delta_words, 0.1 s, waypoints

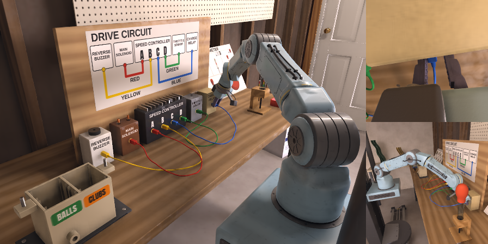R 154 466 1260, -32 91 28, 65 0 76, 24. Camera 523, 0 41 91, 100 0 0

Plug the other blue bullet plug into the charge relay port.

R right 9 up 28 near 12 tipaway 0
